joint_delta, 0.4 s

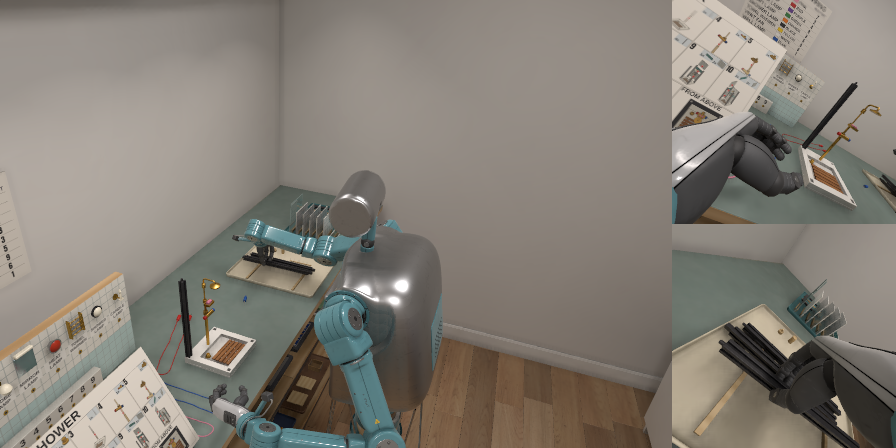R joints 61 21 -28 62 -3 -109 92, 606 -394 58, -1 0 -100, 0 -100 0, 10, tips 15 35 124, 22 59 125, 5 61 125. L joints -28 14 38 126 101 -53 11, 348 303 111, 36 -89 -26, -93 -38 0, 31, tips 15 -23 125, 21 -70 125, 4 -70 125. Torso joints 253. Base. Camera -190 1142 1125, 28 -85 -46, -94 -34 6

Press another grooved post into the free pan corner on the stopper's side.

R505501501507500489495490t503522492i499487495m499493498 L500500500500500500500499t500500500i500500500m500500500 B500500500
